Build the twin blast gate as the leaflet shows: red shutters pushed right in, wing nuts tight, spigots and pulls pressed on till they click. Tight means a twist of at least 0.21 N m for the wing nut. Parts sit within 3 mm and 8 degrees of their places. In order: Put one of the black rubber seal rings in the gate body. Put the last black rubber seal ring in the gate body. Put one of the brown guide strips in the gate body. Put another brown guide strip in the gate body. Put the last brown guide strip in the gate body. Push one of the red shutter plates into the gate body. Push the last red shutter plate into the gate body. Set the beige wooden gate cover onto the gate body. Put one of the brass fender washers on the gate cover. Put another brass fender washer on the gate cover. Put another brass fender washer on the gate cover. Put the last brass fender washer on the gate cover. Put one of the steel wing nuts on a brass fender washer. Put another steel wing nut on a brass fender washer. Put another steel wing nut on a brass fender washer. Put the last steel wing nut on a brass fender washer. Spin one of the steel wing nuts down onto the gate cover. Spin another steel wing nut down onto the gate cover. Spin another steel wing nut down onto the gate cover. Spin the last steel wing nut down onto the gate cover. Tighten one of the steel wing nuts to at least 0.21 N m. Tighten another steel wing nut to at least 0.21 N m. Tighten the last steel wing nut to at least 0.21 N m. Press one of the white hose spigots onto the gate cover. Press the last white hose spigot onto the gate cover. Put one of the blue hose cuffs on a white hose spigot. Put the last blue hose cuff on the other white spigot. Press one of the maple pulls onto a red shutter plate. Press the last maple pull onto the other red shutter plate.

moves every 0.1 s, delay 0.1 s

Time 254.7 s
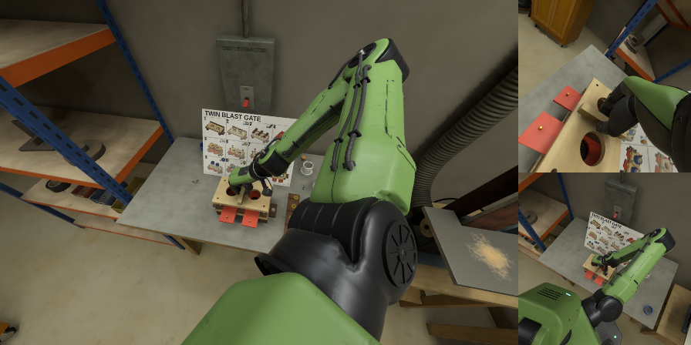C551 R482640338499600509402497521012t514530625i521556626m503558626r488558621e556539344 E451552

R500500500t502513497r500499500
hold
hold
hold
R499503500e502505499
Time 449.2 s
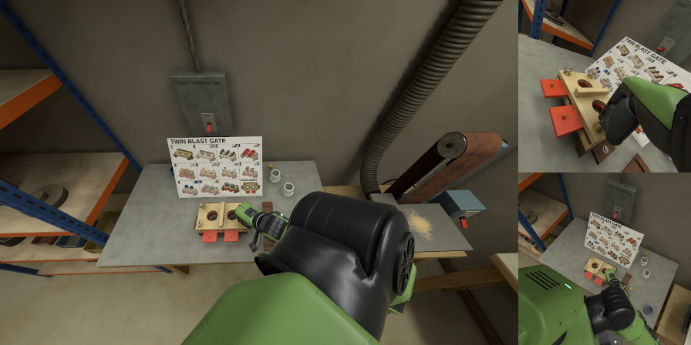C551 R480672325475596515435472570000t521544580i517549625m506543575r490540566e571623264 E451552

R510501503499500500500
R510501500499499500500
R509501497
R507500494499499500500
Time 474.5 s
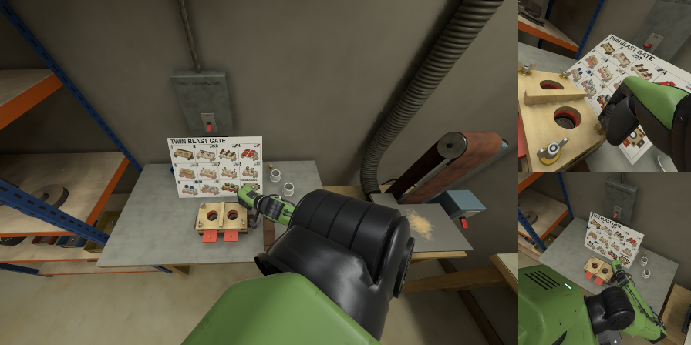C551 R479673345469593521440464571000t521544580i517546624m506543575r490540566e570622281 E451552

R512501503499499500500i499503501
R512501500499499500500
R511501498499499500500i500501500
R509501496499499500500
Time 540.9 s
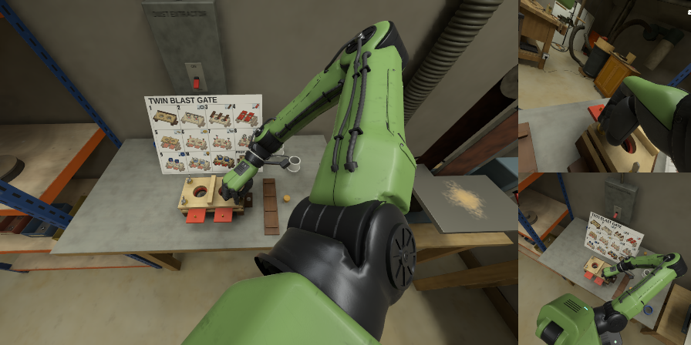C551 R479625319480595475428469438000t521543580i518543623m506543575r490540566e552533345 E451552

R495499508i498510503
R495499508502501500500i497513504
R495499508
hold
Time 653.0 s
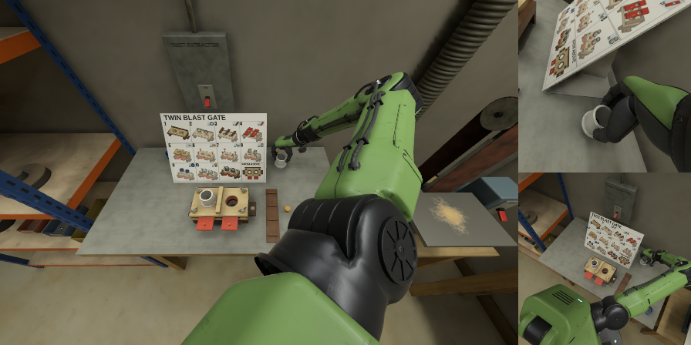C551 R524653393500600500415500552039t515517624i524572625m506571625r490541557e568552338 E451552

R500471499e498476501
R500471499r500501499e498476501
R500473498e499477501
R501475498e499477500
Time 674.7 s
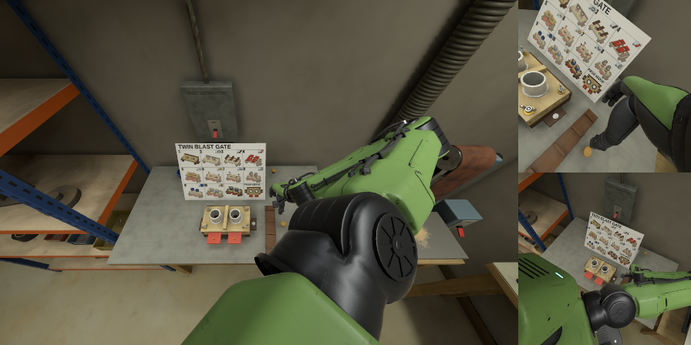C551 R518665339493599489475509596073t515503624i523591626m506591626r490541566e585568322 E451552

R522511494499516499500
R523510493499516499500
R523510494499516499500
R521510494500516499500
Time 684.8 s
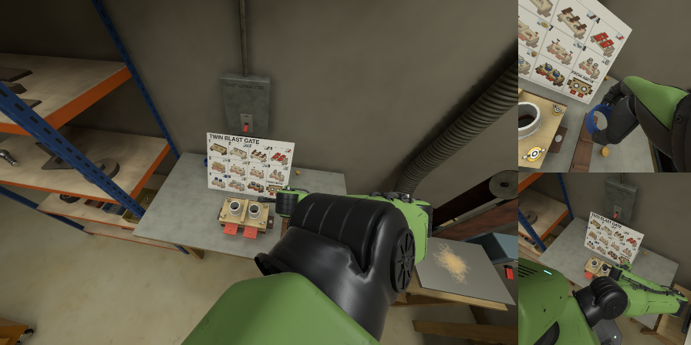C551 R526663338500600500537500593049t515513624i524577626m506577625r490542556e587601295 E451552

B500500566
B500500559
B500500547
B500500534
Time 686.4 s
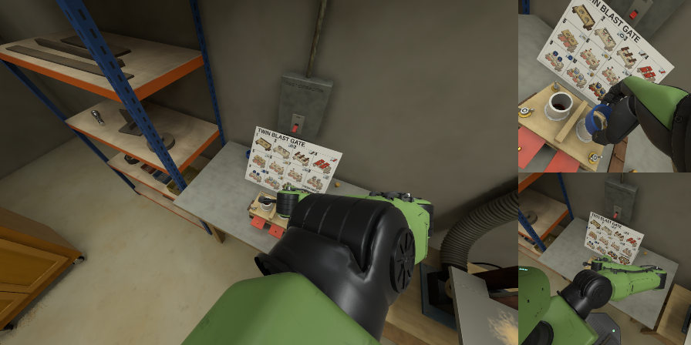C551 R527663338501600500538500593049t515513624i524577626m506577625r490542556e587600295 E451552

hold
hold
hold
R500502499
R500506499e500507500
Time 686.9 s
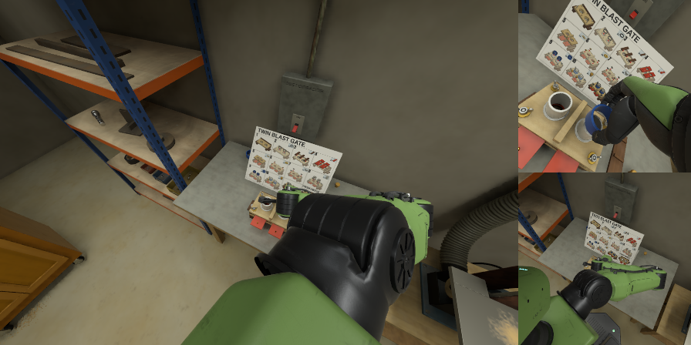C551 R527663338502600500538500593049t515513624i524577626m506577625r490542556e587601295 E451552

R500510500e500511500
R499509500e500510500
hold
hold
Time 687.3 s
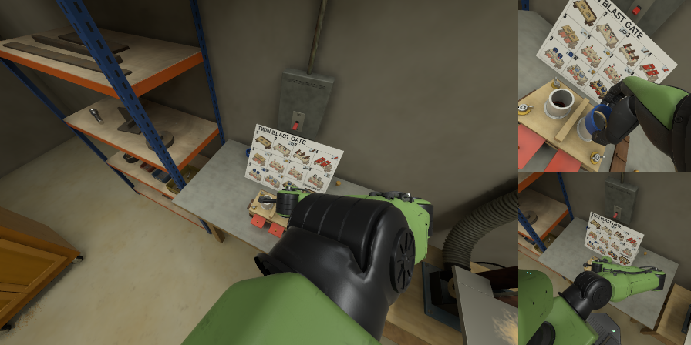C551 R527663338502600500538499593049t515513624i524577626m506577625r490542556e587600295 E451552

hold
hold
R500501500
R500503500
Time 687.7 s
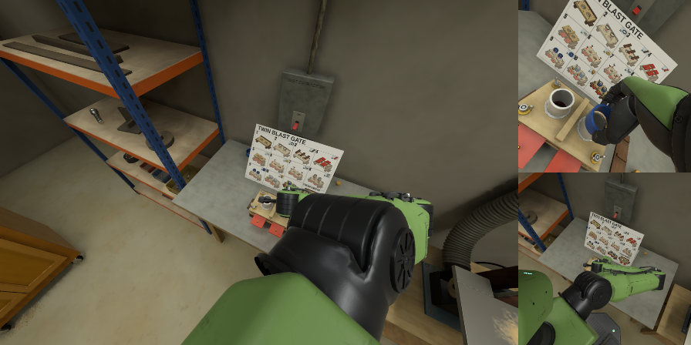C551 R527663338502600500537499593049t515513624i524577626m506577625r490542556e587601295 E451552

R500507500e500507500
R500509499e500509501
hold
hold
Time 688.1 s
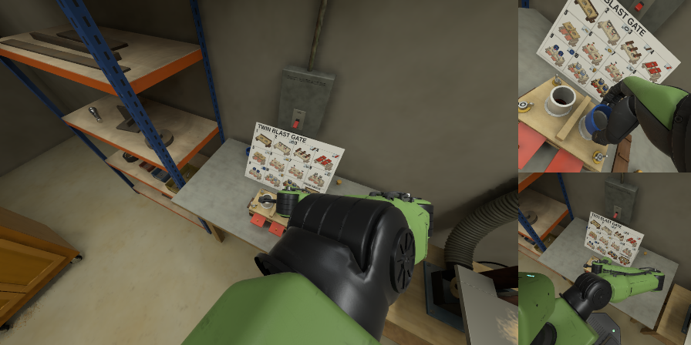C551 R527663337502600500538500593049t515513624i524577626m506577625r490542556e587600295 E451552

hold
hold
hold
R500505500e500505500
R500512500e500512500
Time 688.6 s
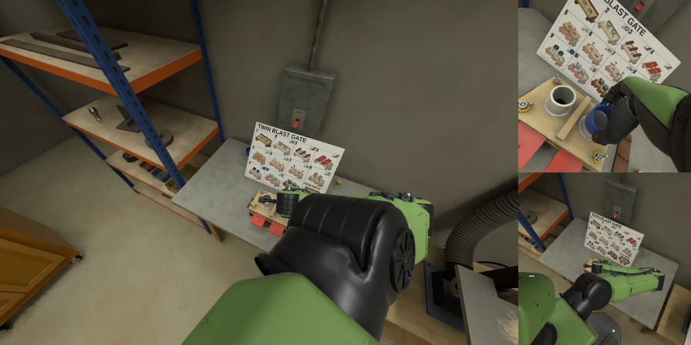C551 R527663337502600500537499593049t515513624i524577626m506577625r490542556e587600295 E451552

R500518500e500519500
R499519500e500520500
R499515500e500516500
R500507500
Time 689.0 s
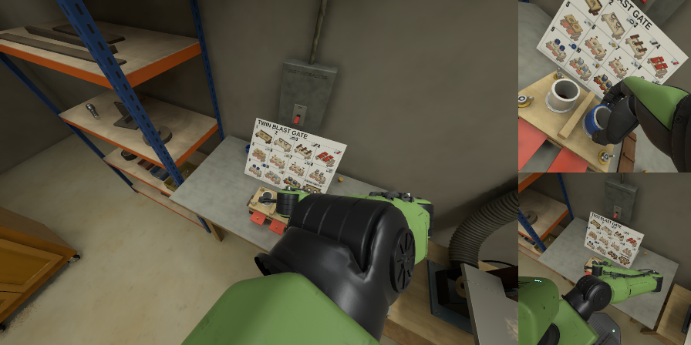C551 R527663338502600500538499593049t515513624i524577626m506577625r490542556e587600295 E451552

hold
hold
hold
Rt500511499i499494499m500494498r500501500
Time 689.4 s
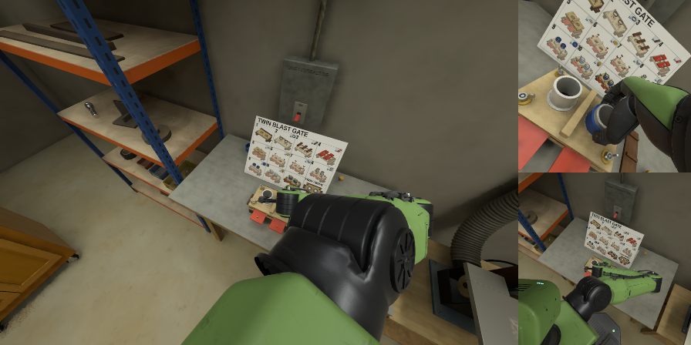C551 R527663338502600500537499593049t515513624i524577625m506578625r490543555e587600296 E451552

Rt500504500i500498500m500498500r500501500
Rt500499500i500501500m500501500r500499500
Rt500498500i500502500m500502500r500499500
Rt500497500i500503500m500503500
Rt500496500i500504500m500504500
Rt500494500i500508500m500507500r500499505
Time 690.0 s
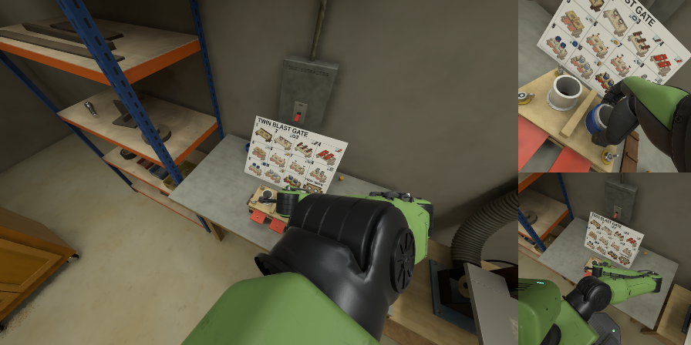C551 R527663338502600500538499593055t515510624i524580626m506580625r490542556e587600295 E451552

Rt500497500r500499506
Ri500504500r500500507
Rr500499506
hold
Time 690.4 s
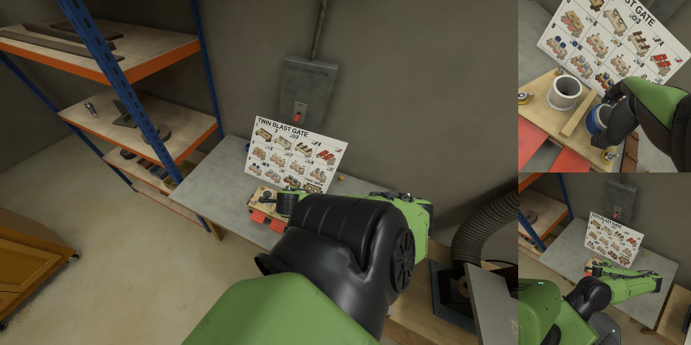C551 R527663338502600500538499593065t515506624i524587626m506587625r490541562e587600295 E451552

hold
Rr500500501
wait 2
R500498500
R500491500e500492499
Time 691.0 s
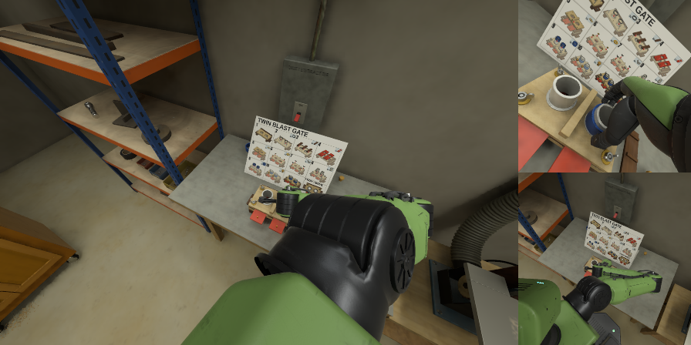C551 R527663338502600500538499593065t515506624i524587626m506587625r490540566e587600295 E451552

R500483499e500483499
R499476500e500478501
R500474500e500476502
R500475500e500476501
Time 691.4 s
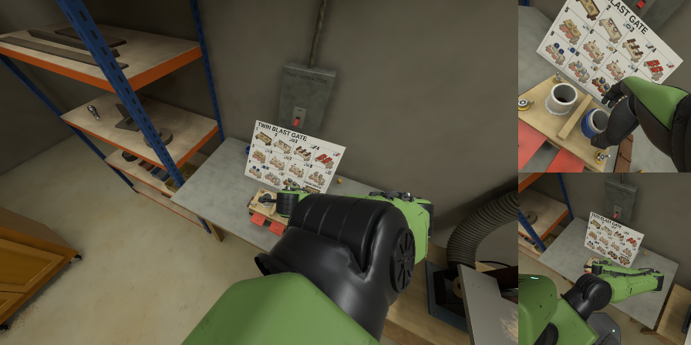C551 R527662338502600500538499593065t515506624i524587626m506587625r490540566e587602296 E451552

R500480500e500479499
R500489500e499486498
Re500495499
R500500500
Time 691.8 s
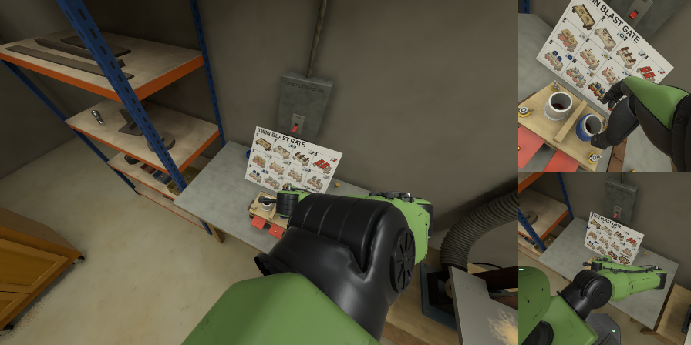C551 R527663338502600500537499593065t515506624i524587626m506587625r490540566e587600295 E451552

hold
hold
hold
B503500501
B513500504
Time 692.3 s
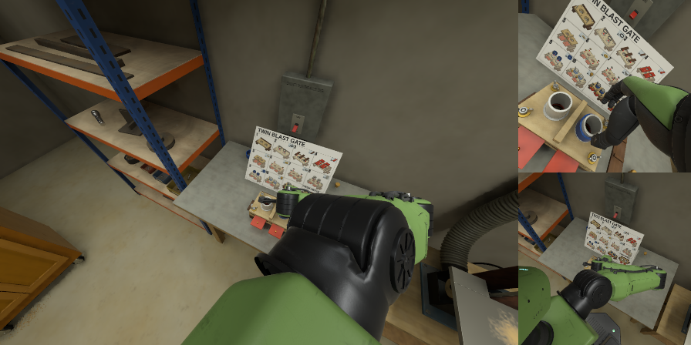C551 R527663338502600500538499593065t515506624i524587626m506587625r490540566e587600295 E451552

B527500507
B540500511
B550501514
B558501517
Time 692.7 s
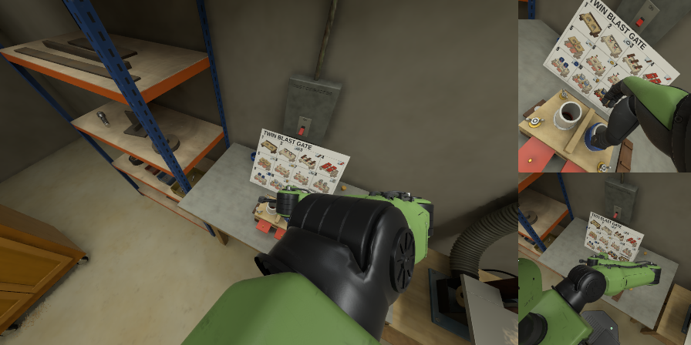C551 R527663338502600500537499593065t515506624i524587626m506587625r490540566e586600297 E451552

B562501516
B562501516
B558501515
B552501513
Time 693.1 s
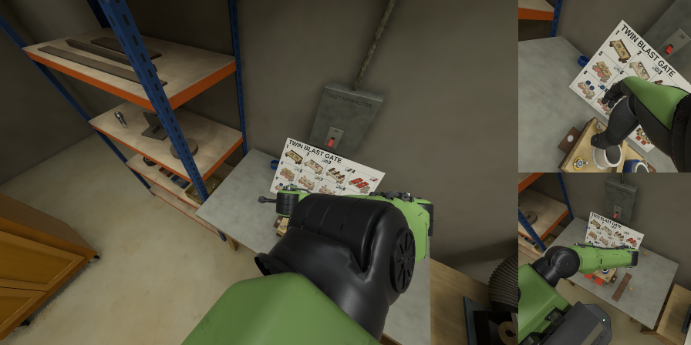C551 R527663337502600500537499593065t515506624i524587626m506587625r490540566e587600295 E451552

B542500511
B529500508
B515500504
hold
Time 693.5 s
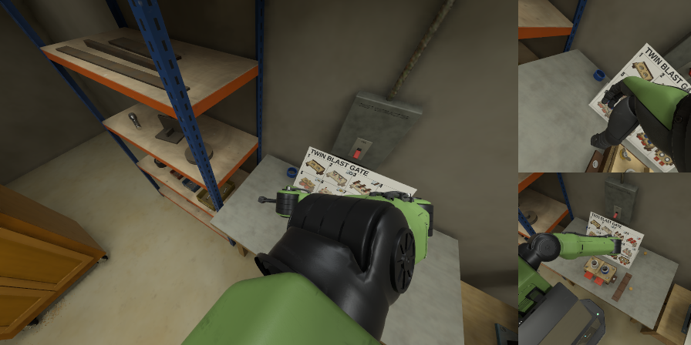C551 R528663337502600500538500593065t515506624i524587626m506587625r490540566e589600294 E451552

hold
hold
hold
hold
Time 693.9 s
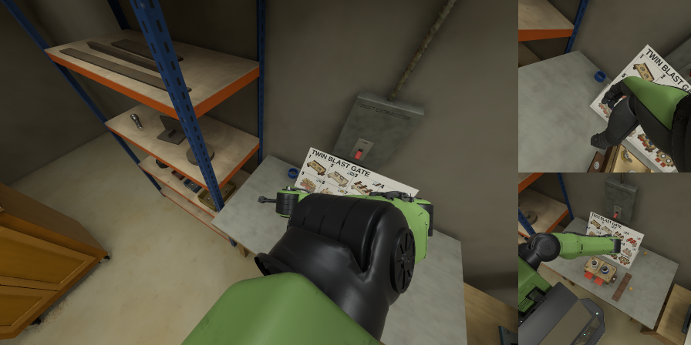C551 R527663338502600500538499593065t515506624i524587626m506587625r490540566e586601296 E451552

hold
hold
R501500500i500501500m500501500
R500502503500501500500t500499500i500502500m500502500
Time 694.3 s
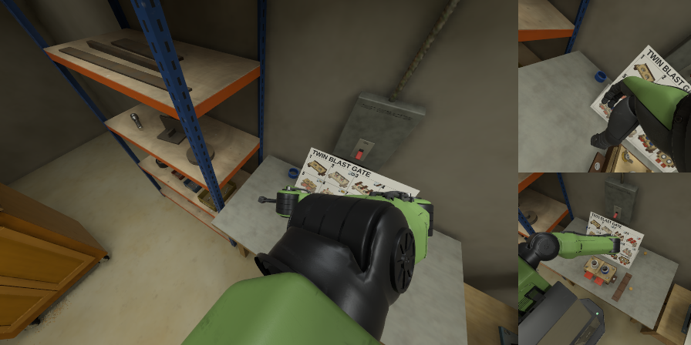C551 R527663338502600500538499593065t515506624i524587626m506587625r490540566e587600295 E451552

R498503508501503500500
R497505514501504500500i500501500
R497506518502505501500
R498507521502507501500
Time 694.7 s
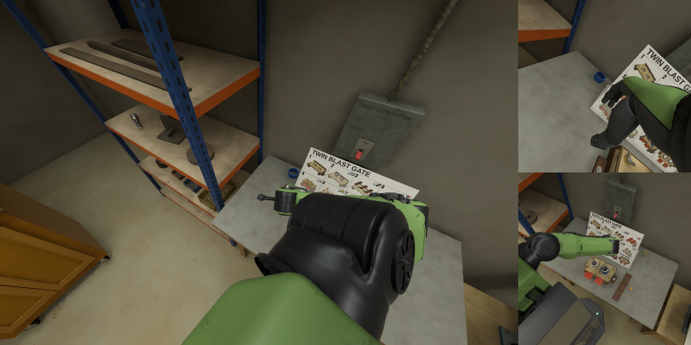C551 R527664341502600501541498591068t515506624i524588626m506588625r490540566e585603295 E451552

R499508522502508501500
R499509523502508501500
R499510524502508501500
R499510524501508501500
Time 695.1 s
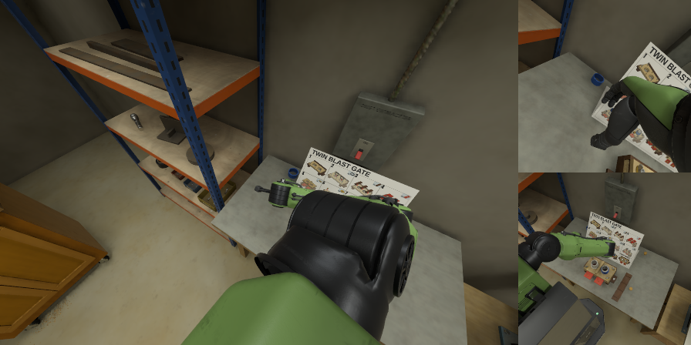C551 R526668349501600503549497587068t515506624i524588626m506589625r490540566e580609297 E451552

R499509525501508501500
R499508525501508501500
R499508526501508500500
R500507527501509500500
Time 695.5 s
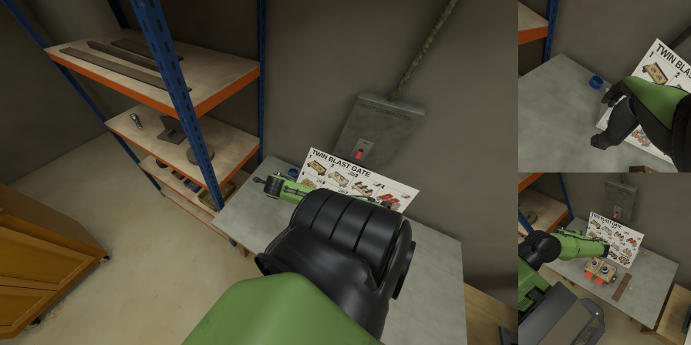C551 R525673361500600505561496579068t515506624i524588626m506589625r490540566e572614299 E451552

R500506527501509501500
R500506525501509501500
R501506524500510500500
R502505525500510500500
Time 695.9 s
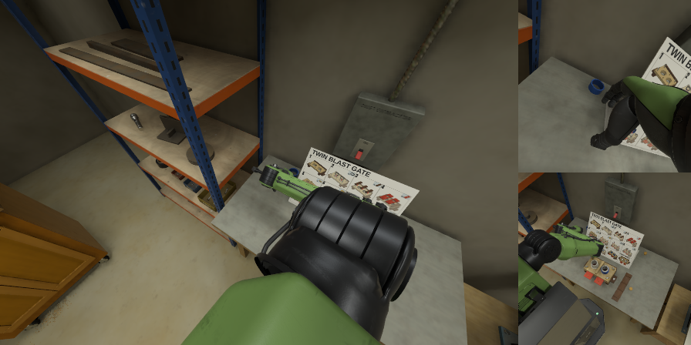C551 R525676372500600506571496571068t515506624i524588626m506589625r490540566e563618304 E451552

R504504526500510500500
R506503526500511500500
R508502524500512500500
R510502523500513500500
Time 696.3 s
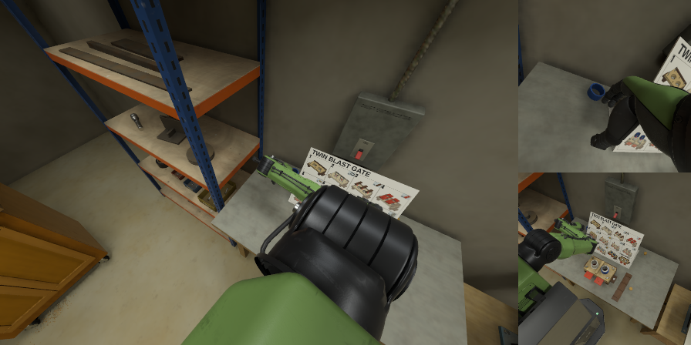C551 R526678383501600505581496559068t515506624i524588626m506589625r490540566e554619310 E451552

R511501523499513499500
R512499522499512499500
R513497521499512499500
R515497518499513500500
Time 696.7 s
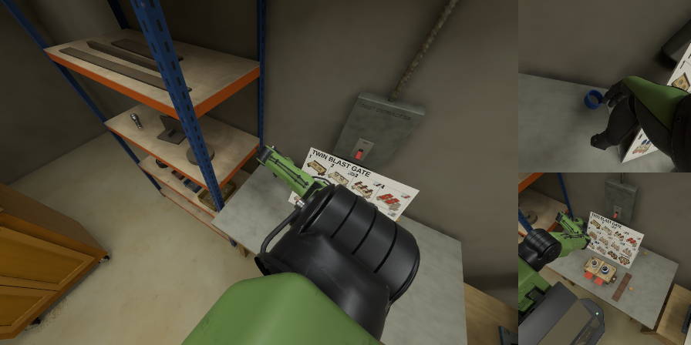C551 R530679393502600503590497542068t515506624i524588626m506589625r490540566e544617318 E451552

R517496515500513500500
R518495514500513500500
R517494514499512500500
R517493513499512501500
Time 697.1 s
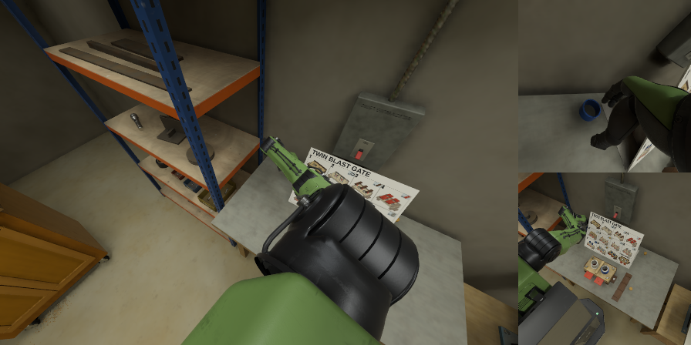C551 R537678400503600501597497524068t515506624i524588626m506589625r490540566e537612326 E451552

R517492511500512501500
R517491508501512501500
R515492505500510501500
R512494503500508501500
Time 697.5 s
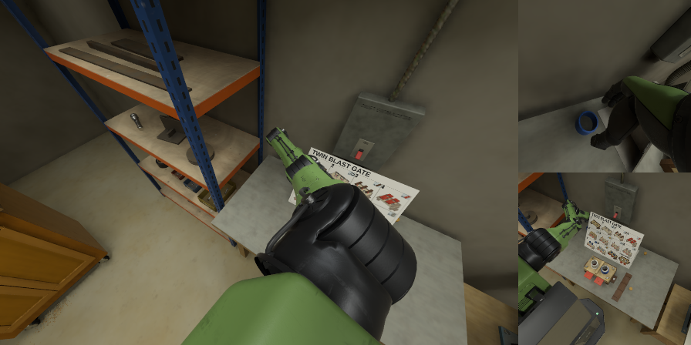C551 R544675405501600500600499506068t515506624i524588626m506589625r490540566e532605333 E451552

R508495502500506501500
R504497501
hold
hold
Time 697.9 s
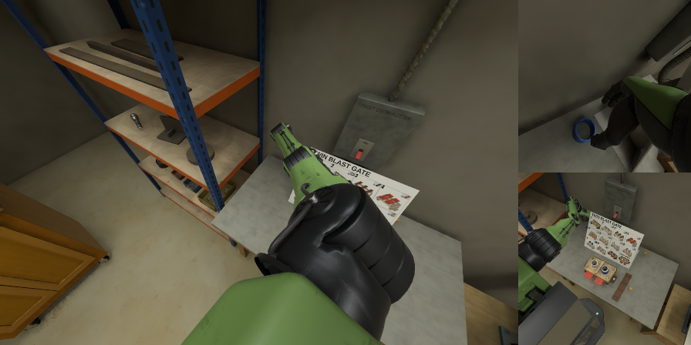C551 R548673406500600500600500497068t515506624i524588626m506589625r490540566e530600337 E451552

hold
R500505500e500506500
R499513500e500514500
R499521500e500520500
R500525500e499522500
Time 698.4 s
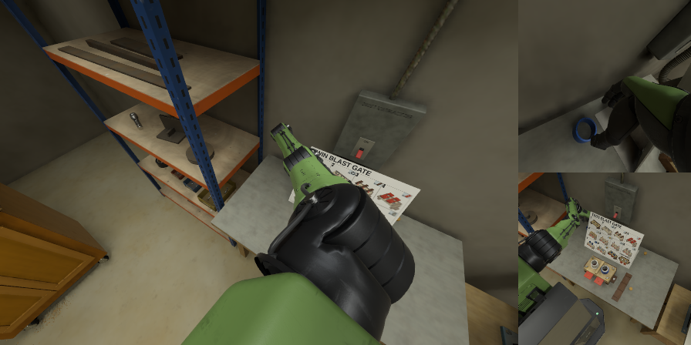C551 R548673406500600500600500498068t515506624i524588626m506589625r490540566e531602337 E451552

R500525500e500523500
R500521500e500523500
R499515500e501519500
hold
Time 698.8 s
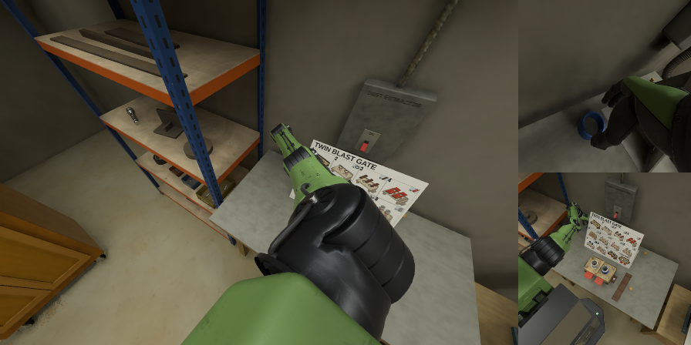C551 R548674406500600500600500498068t515506624i524588626m506589625r490540566e530601336 E451552

hold
hold
hold
hold
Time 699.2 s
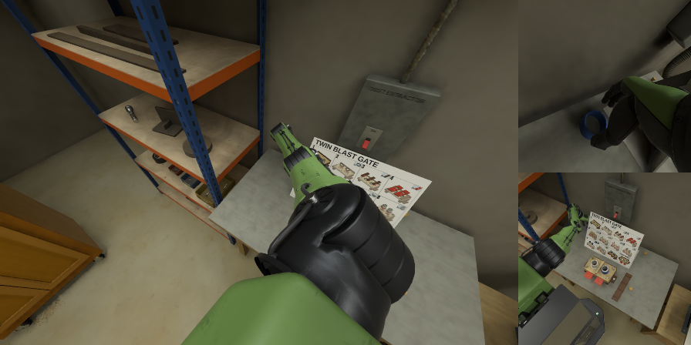C551 R548673406500600500600500498068t515506624i524588626m506589625r490540566e531601337 E451552

R500501500
R500506500e500506500
R500513500e500514500
R500519500e500520500
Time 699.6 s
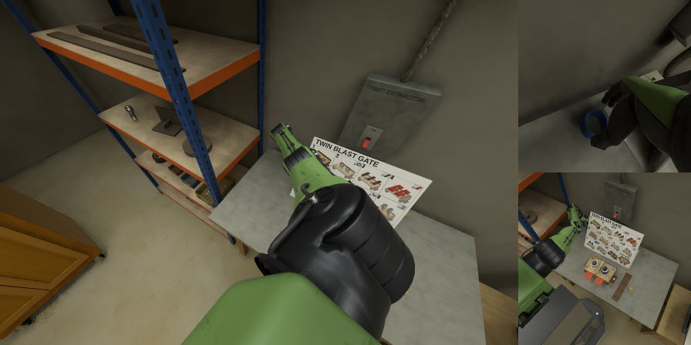C551 R548673406500600500600500498068t515506624i524588626m506589625r490540566e531600337 E451552

R500519501e500520500
R500513501e500515500
R500505500
hold
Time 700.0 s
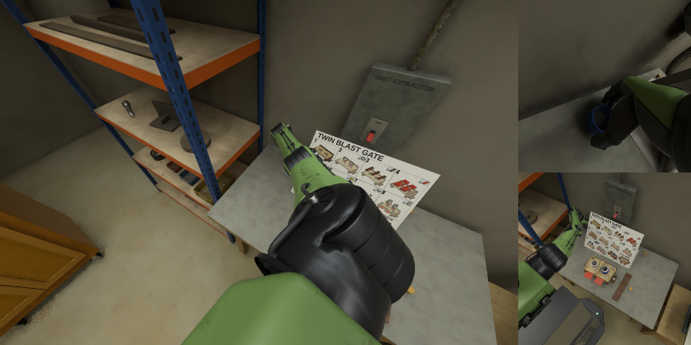C551 R548672406500600500600500498068t515506624i524588626m506589625r490540566e531600336 E451552

hold
hold
hold
Rt500506500i500496500m500495500
hold
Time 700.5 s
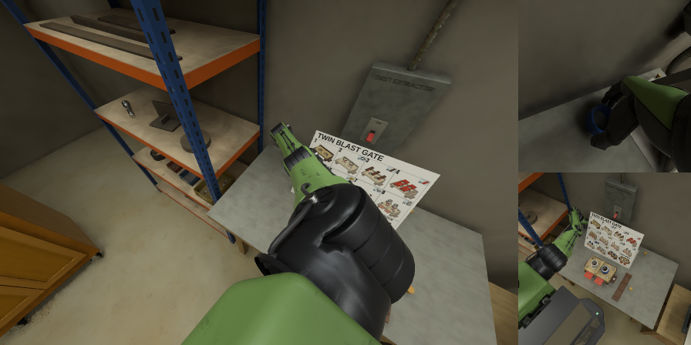C551 R548673406500600500600500498068t515506624i524588626m506589625r490540566e531601336 E451552

Rt500506500i500496500m500495500
Rt500505500i500496500m500495500
Rt500504500i500496500m500495500
Rt500504500i500495500m500495500
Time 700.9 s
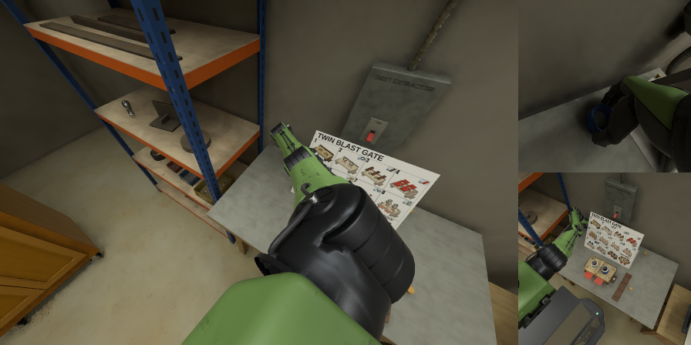C551 R548673406500600500600500498056t515512624i524584626m506583625r490540566e531601337 E451552

Rt500499500i500495500m500501500
Ri500495500m500501500
Rt500502500i500499500m500499500
Rt501509500i500498500m500496500r500500499
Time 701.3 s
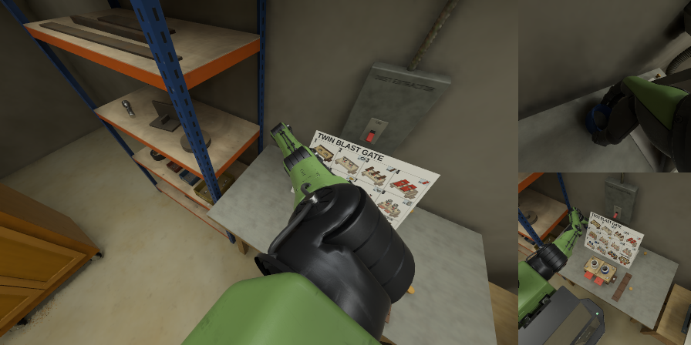C551 R548673406500600500600500498053t515512624i524578626m506581625r490540566e531601337 E451552

Rt501515498i499496499m500493499r500500497
Rt501516498i499494499m500493499
Rt501515498i499492499m500492499r500500497
Rm500491498r500500497
hold
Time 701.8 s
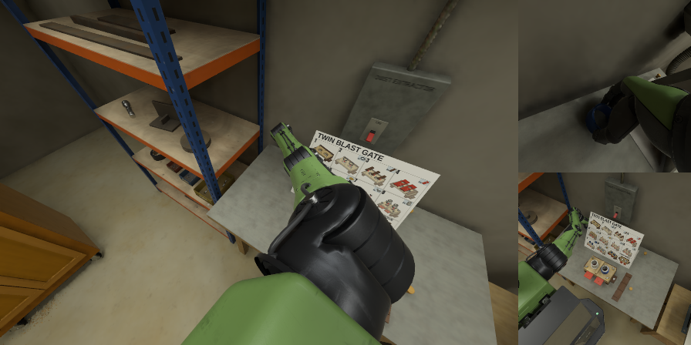C551 R548673406500600500600500498049t515515624i524579625m506580625r490540563e531601337 E451552

Rr500500497
hold
Rt500515498m500492499r500501497
hold
R500499500
